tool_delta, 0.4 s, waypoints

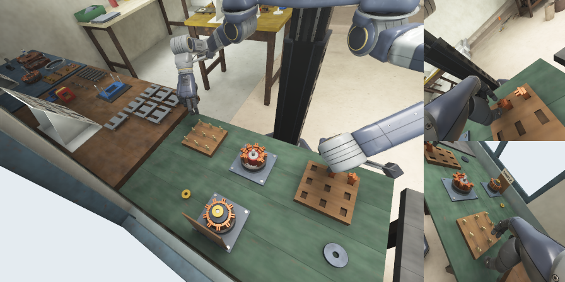R -157 513 614, 0 100 0, -4 0 -100, 52, tips 15 14 124, 24 81 126, 6 80 125, -10 40 66, -21 39 59. L 285 572 317, 0 100 0, -54 0 -84, 8, tips 15 -30 124, 15 -63 126, 6 -44 74, -10 -40 66, -21 -39 60. Base. Camera 1441, -13 77 63, 99 17 0

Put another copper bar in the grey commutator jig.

R500500500500501501499t500501500r500500500l500500499 L500500512500500499501t500499500i500499500m500500500r500500500l500500500 B500500500
